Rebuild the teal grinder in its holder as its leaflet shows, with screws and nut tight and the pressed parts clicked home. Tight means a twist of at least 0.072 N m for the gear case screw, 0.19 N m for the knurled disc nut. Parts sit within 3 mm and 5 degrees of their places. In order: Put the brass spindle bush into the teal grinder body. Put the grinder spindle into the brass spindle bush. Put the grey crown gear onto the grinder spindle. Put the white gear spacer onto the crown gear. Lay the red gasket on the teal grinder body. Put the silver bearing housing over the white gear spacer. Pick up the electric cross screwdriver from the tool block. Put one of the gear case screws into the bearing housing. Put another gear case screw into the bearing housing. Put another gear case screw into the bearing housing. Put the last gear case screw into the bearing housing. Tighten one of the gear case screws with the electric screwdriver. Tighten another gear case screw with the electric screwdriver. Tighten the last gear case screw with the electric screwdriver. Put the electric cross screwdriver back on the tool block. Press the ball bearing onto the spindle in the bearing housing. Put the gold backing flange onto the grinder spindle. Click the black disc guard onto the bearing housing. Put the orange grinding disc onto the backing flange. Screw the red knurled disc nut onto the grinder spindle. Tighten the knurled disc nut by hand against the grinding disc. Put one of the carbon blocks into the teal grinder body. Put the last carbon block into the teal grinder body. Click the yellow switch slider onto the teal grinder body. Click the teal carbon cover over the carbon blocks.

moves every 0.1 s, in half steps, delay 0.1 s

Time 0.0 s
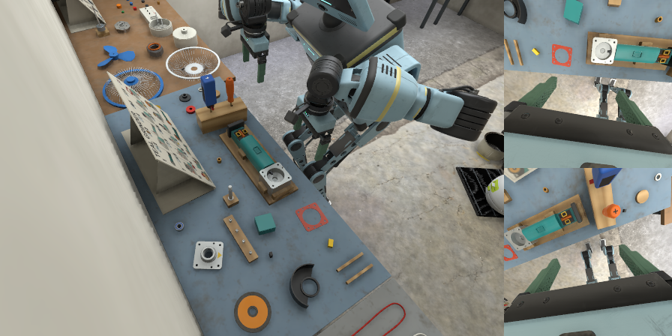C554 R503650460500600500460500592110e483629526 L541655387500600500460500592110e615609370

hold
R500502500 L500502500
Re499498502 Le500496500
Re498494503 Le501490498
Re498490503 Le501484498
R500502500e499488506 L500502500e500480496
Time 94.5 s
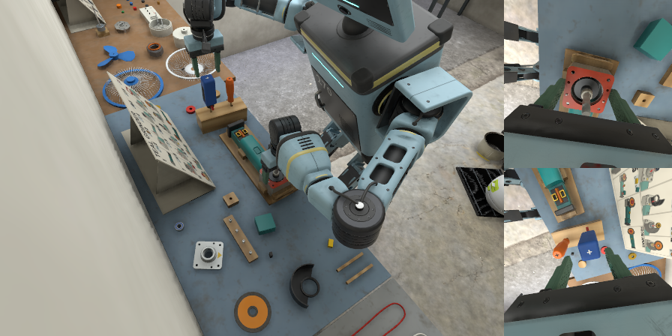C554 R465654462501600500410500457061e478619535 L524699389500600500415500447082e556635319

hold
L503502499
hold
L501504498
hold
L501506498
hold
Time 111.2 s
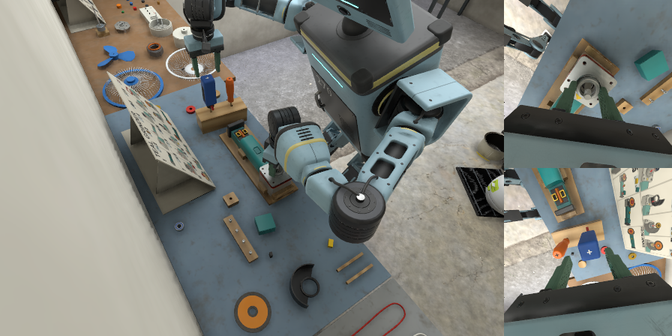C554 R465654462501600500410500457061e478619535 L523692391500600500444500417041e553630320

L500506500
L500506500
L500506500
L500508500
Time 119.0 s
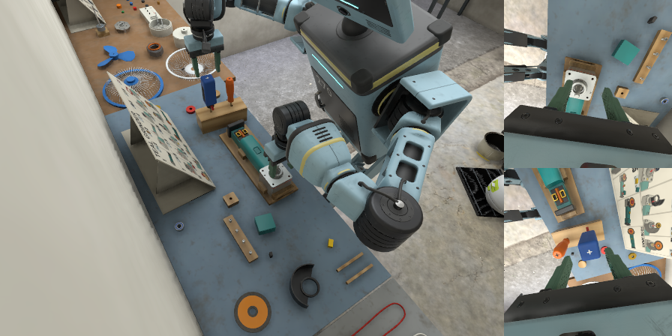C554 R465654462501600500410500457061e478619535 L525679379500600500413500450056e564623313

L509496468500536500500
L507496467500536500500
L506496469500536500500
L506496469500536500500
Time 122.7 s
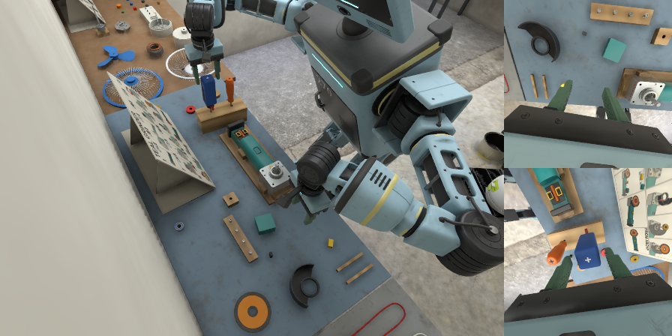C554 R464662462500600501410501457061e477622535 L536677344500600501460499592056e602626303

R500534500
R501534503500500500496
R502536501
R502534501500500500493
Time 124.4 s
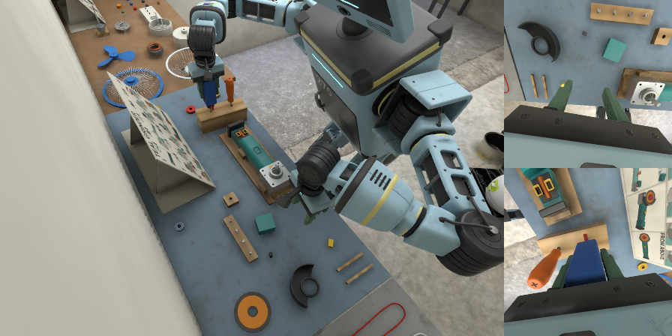C554 R464677462500600501410500457045e478630537 L536677344500600501460499592056e602626303

R500498500
hold
hold
L500500500
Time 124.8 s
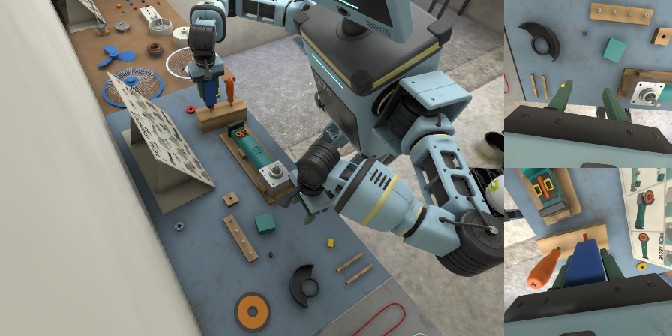C554 R464677462500600500410500457045e478629537 L536676344500600501460499592056e602626303

R500500500502500501460
R500500500502500501460
R500500500500500500460
R500500500500500500490
R500500500500500500490
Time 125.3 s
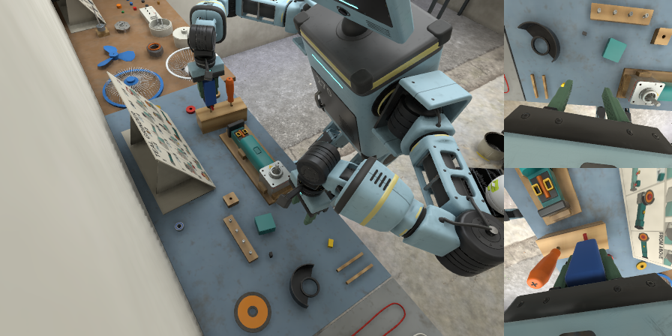C554 R464677462499600501410500457042e478629537 L536676344500600501460499592056e602626303

R500500500500500500490
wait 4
R500496500
R500492500
R498482499
R498474499
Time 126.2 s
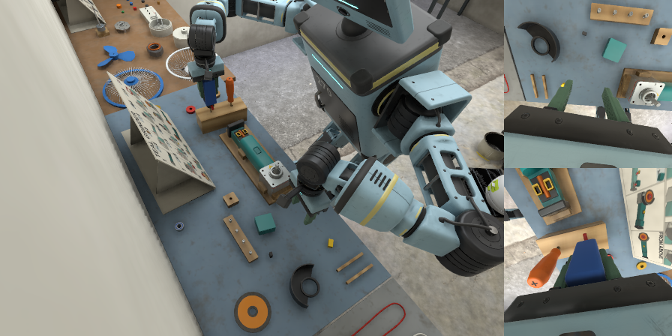C554 R464677462500600501410500457042e478629537 L536677344500600501460499592056e602626303

R501466498
R501460498
R501456498
R500456500
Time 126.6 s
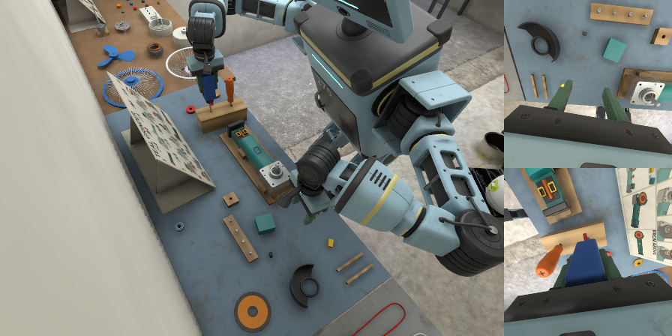C554 R463670462499600501410500457042e478626536 L536676344500600501460499592056e602626303

R500458500
R498458499
R498458499
R500460500
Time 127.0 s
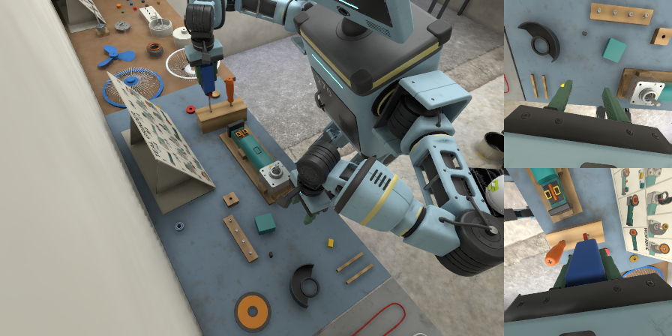C554 R463661462499600501410500457042e477623535 L536676344500600501460499592056e602626303

R502466501
R503472499e501482498
R501480498
R500486500
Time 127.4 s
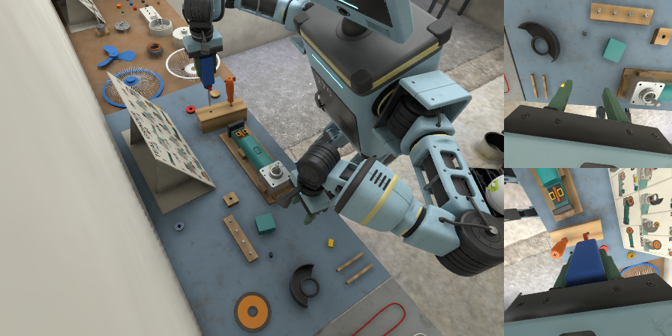C554 R463655462500600501410500457042e477619534 L536676344500600501460499592056e602626303

R500492500
hold
hold
hold
B500503500
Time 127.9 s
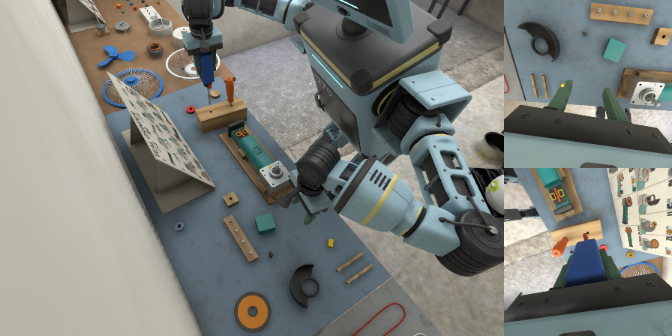C554 R463652462499600501410500457042e477618534 L536676344500600501460499592056e602626303

B500508500
B500514500
B500519500
B500524500
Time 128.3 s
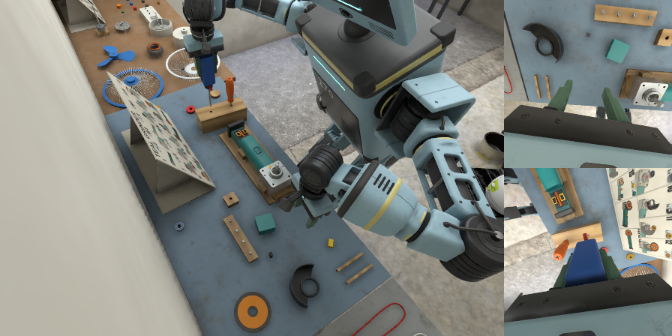C554 R465652458500600501410500457042e479618531 L538676341500600501460499592056e603626300

B500528500
B500531501
B500534501
B500536500
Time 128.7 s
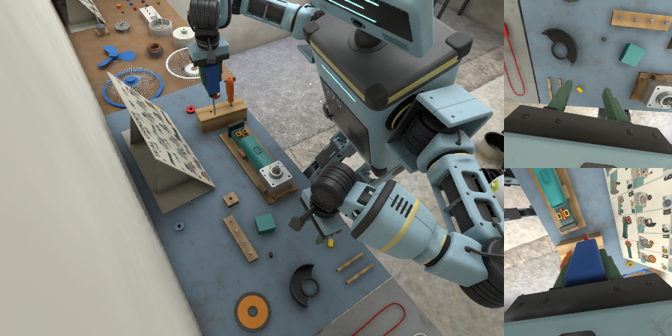C554 R470652446499600501410500457042e483618521 L543676329500600501460499592056e608626290

B500536500
B500536500
B500535500
B500533500
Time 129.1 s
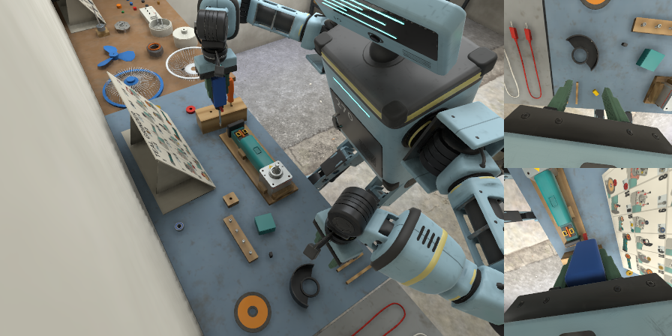C554 R476652432499600501410500457042e489618506 L549676315500600501460499592056e614626275

B500530501
B500527501
B500523500
B500518500
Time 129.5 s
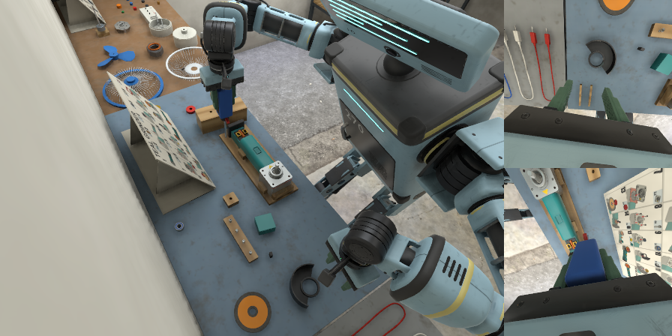C554 R481652421499600501410500457042e494618493 L554677304500600501460499591056e619626263

B500512500
B500507500
hold
hold
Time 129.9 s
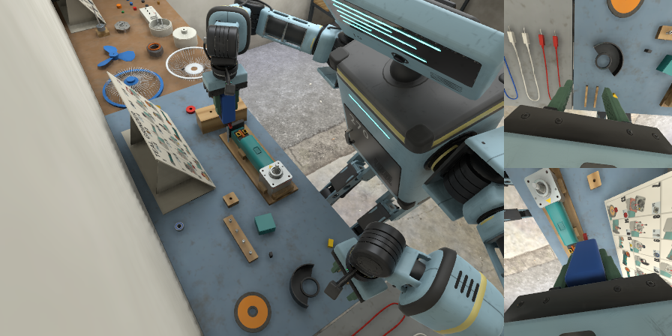C554 R483652415499600501410500457042e497618488 L556677298500600501460499591056e622626258

hold
hold
hold
R502498492
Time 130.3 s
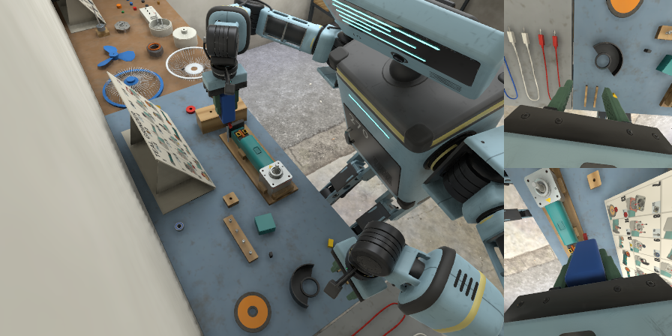C554 R483652416499600501410500457042e497618488 L556676299500600501460499591056e622626258

R503498483
R502498467
R503498454e489482462
R505498438e489470450
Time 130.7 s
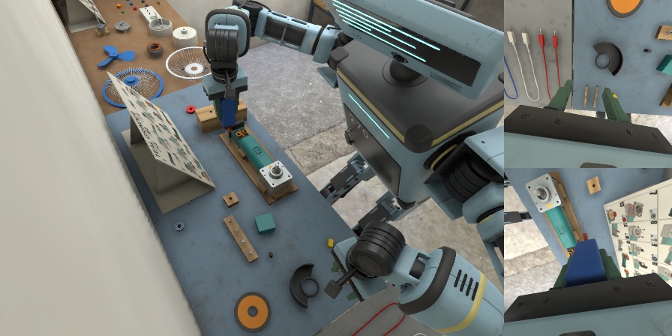C554 R484653411500600501410500457042e495618485 L556676299500600501460499591056e622626258

R506498428
R509500423
R511500419498500499500
R510502416
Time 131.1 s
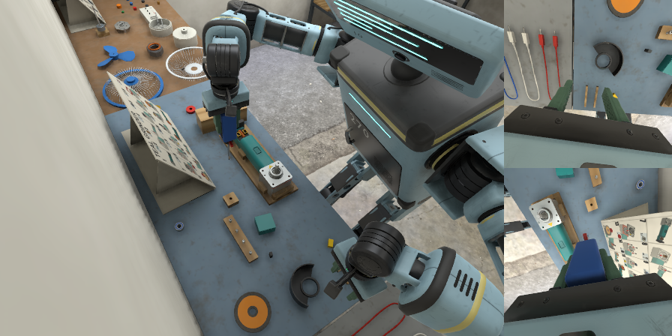C554 R485653395500600501410500457042e493614471 L556677299500600501460499591056e622625258

R508506417e495494426
R505512418
R504516420
R502516419
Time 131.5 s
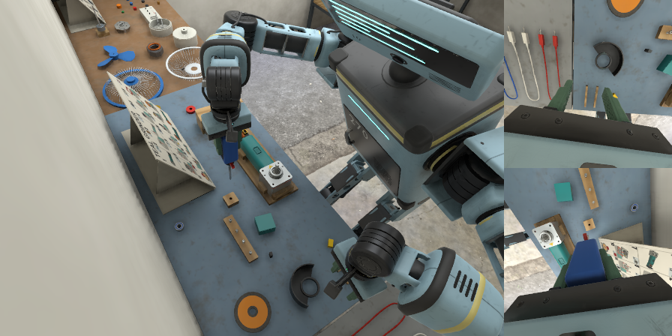C554 R486655377500600501410501457042e491614455 L556676299500600501460499591056e622626258

R501522420
R503522426e513504432
R503522437
R503522454
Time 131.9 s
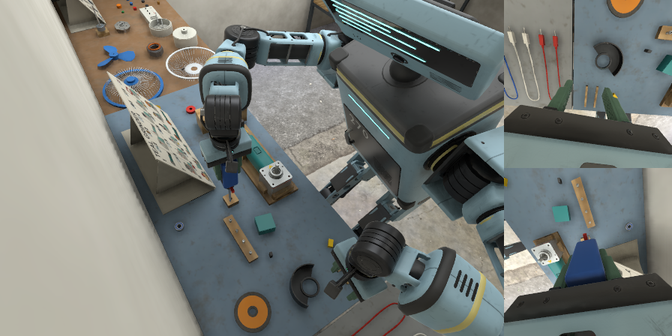C554 R487659361500600501410500457042e493615438 L556676298500600501460499591056e622626258

R502528467
R499526481
R499528490
R499526497
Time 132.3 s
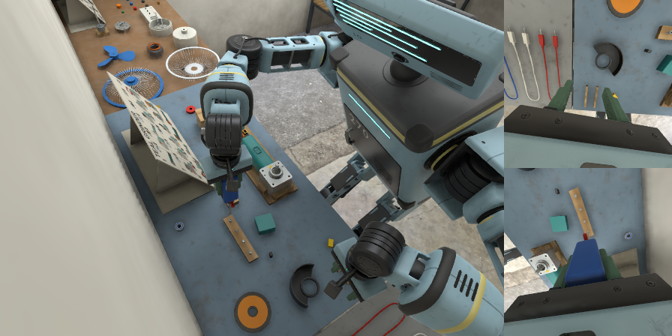C554 R487666354500600501410500457042e495618430 L556677299500600501460499591056e622626258

R500518500
R500512500
R500506500
R500502500
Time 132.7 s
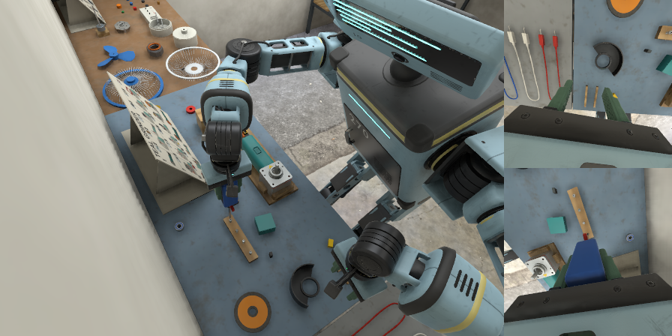C554 R487670354500600500410500457042e495621430 L556676299500600501460499591056e622626258

hold
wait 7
R500496500
hold
hold
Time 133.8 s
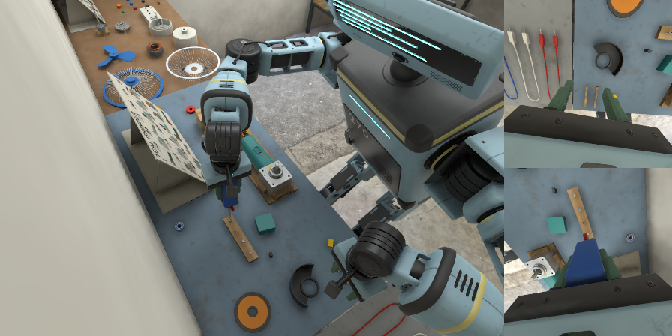C554 R487670354500600500410500457042e495621430 L556676299500600501460499591056e622626258

R502496501
hold
R500496500
hold
hold
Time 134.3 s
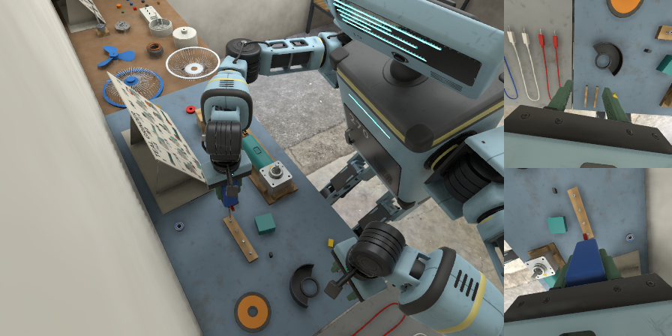C554 R487670354500600500410500457042e495621430 L556676299500600501460499591056e622626258

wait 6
R500500500
R500502500
R500504500
hold
R500502500
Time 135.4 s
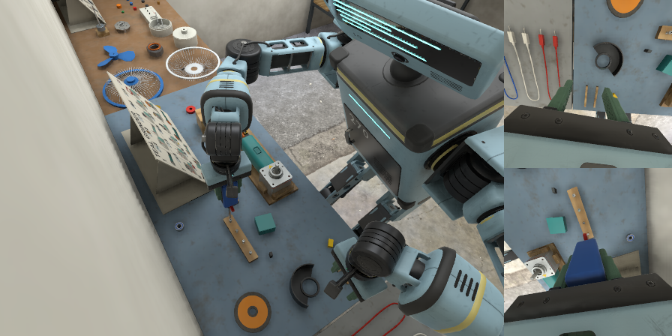C554 R487670354500600500410500457042e495621430 L556676299500600501460499591056e622626258

hold
R500502500
R500502500
R502502501
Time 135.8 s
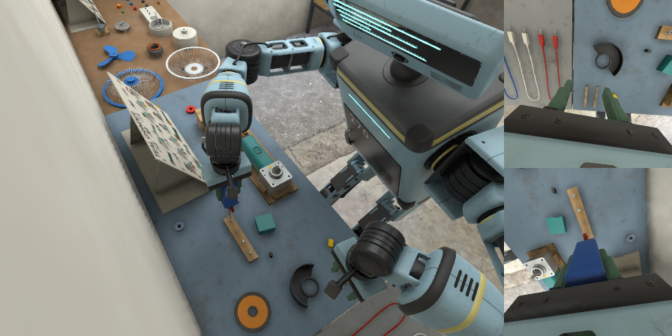C554 R487671354500600500410500457042e495621430 L556676299500600501460499591056e622626258

R502502501
R500502500
R500502500
R500502500
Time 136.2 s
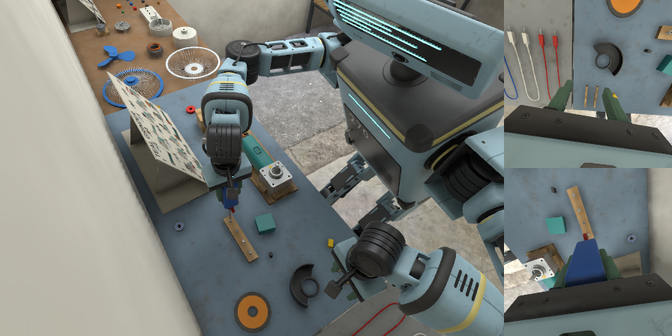C554 R487672354500600500410500457042e495622430 L556676299500600501460499591056e622626258

R500502500
R500502500
R500502500
R500502500
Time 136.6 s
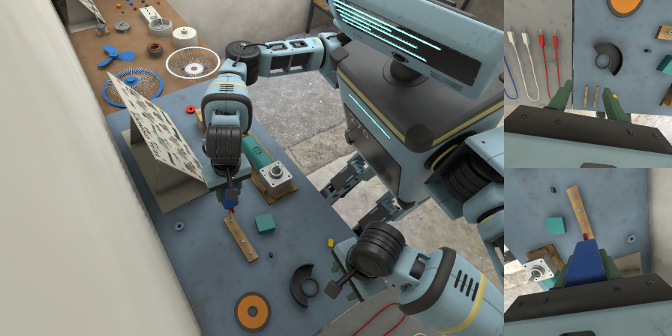C554 R487673354500600500410500457042e495622430 L556676299500600501460499591056e622626258

R500502500
hold
R500498500
hold
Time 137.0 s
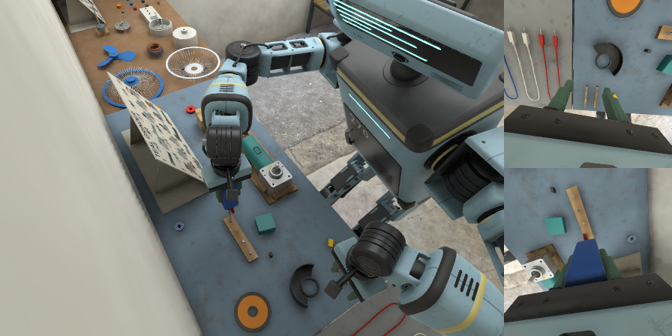C554 R487673354500600500410500457042e495623430 L556676299500600501460499591056e622626258

hold
hold
hold
hold
R500500500
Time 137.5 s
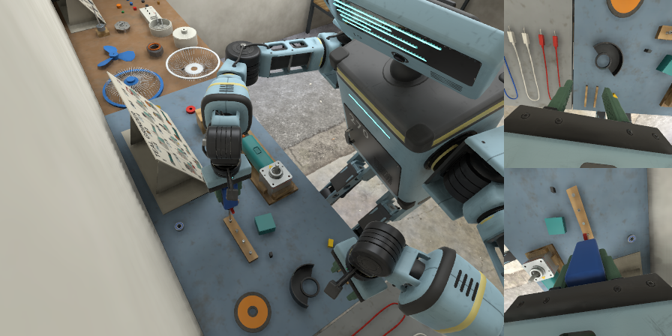C554 R487673354500600500410500457042e495623430 L556676299500600501460499591056e622626258

hold
hold
R500502500
hold
R500500500
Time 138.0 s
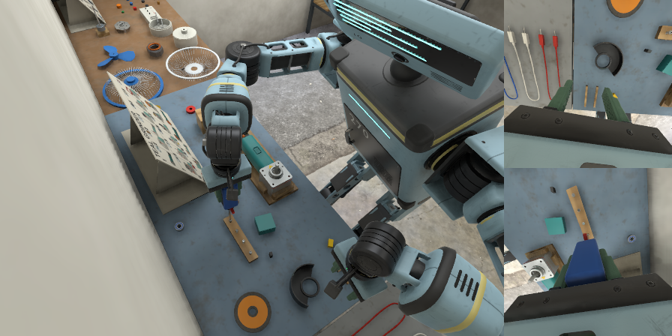C554 R487673354500600500410500457042e495623430 L556676299500600501460499591056e622626258

hold
hold
hold
hold
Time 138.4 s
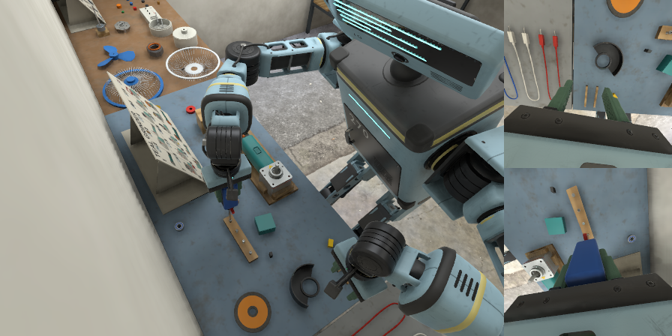C554 R487673354500600500410500457042e495623430 L556676299500600501460499591056e622626258

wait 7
R500498500
R500496500
R500494500
R501492498
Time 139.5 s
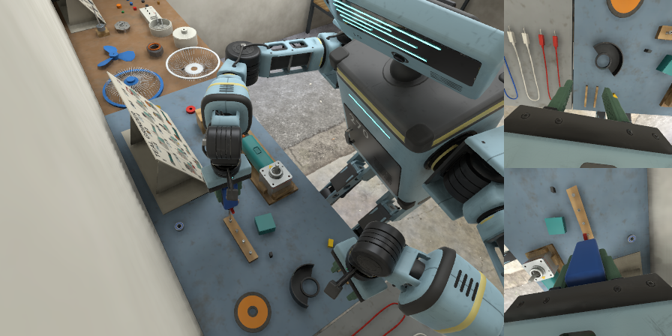C554 R487673354500600500410500457042e495623430 L556677299500600501460499591056e622626258

R501492498
hold
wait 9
R499498502
hold
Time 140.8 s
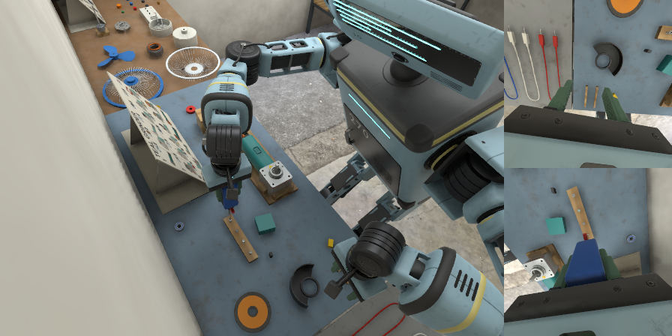C554 R487672354500600500410500457042e495622430 L556676299500600501460499591056e622626258

R501498503
hold
hold
hold
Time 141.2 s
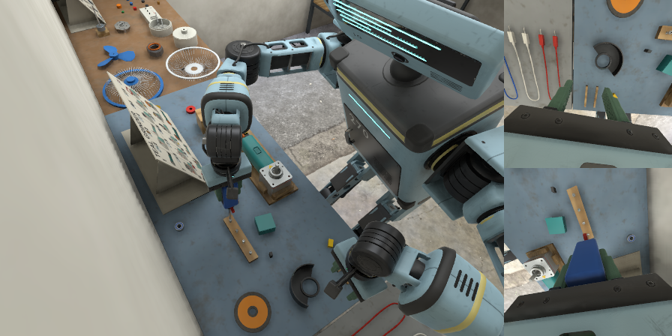C554 R487672354500600500410500457042e495622430 L556676299500600501460499591056e622626258

hold
hold
hold
hold
hold
hold
R498498499
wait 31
R500500500
R500502500
R500502500
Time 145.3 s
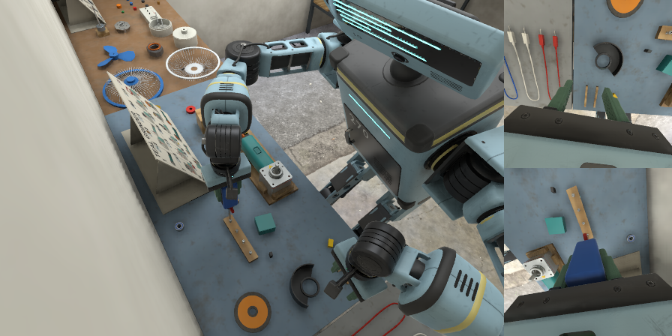C554 R487672354500600500410500457042e495622430 L556676299500600501460499591056e622626258

R500502500
R502502501
R502502501
R500502500
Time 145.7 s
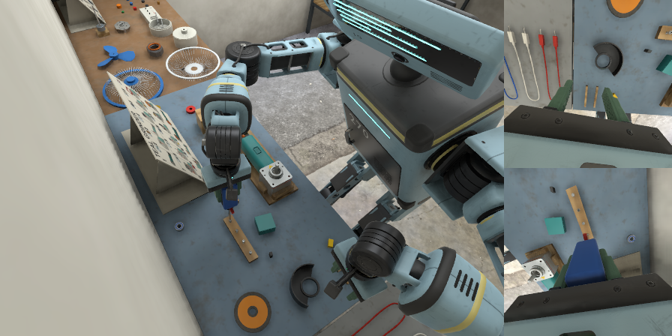C554 R487673354500600500410500457042e495623430 L556676299500600501460499591056e622626258

hold
hold
hold
hold
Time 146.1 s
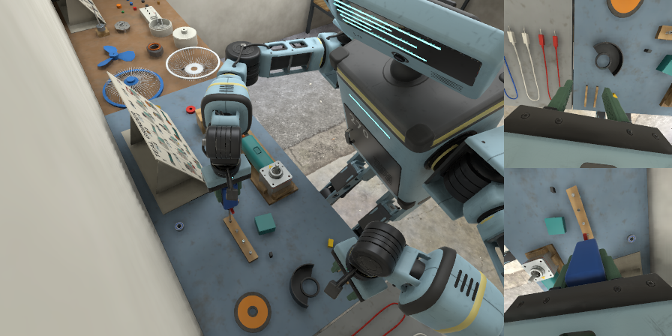C554 R487673354500600500410500457042e495623430 L556676299500600501460499591056e622626258

R500498500
hold
hold
hold
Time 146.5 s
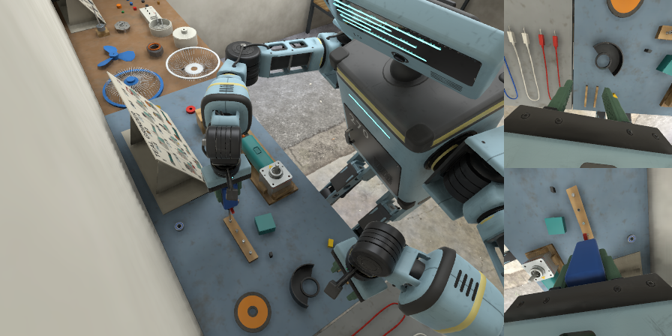C554 R487673354500600500410500457042e495623430 L556677299500600501460499591056e622626258

hold
R500500500
hold
R500502500
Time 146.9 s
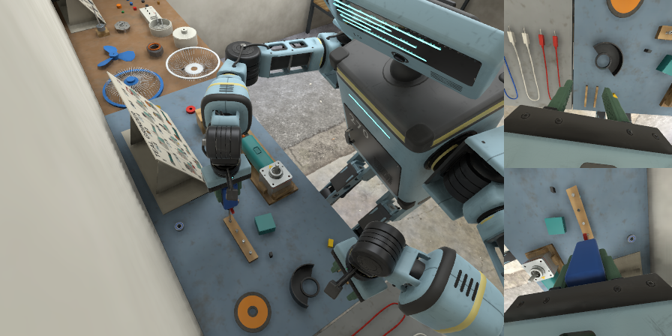C554 R487673354500600500410500457042e495623430 L556676299500600501460499591056e622626258

hold
R500504500
hold
hold
hold
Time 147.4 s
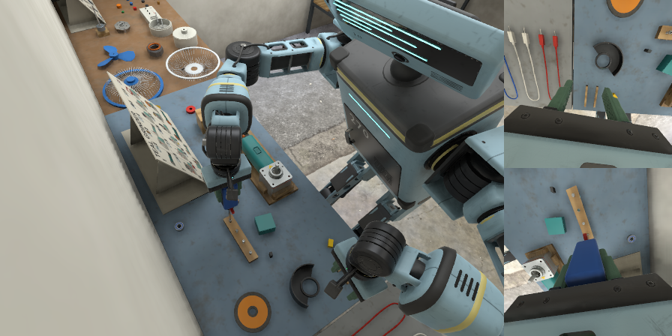C554 R487673354500600500410500457042e495623430 L556676299500600501460499591056e622626258

R500502500
hold
hold
hold
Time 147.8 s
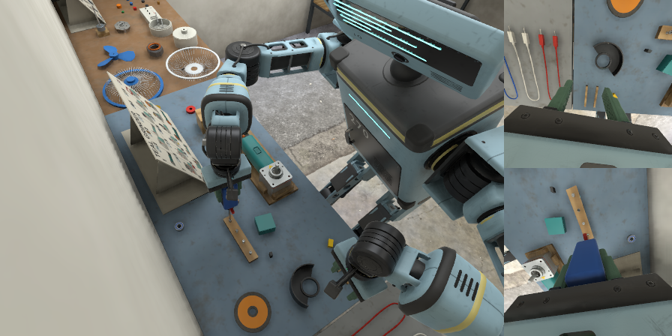C554 R487673354500600500410500457042e495623430 L556677299500600501460499591056e622626258

hold
hold
hold
hold
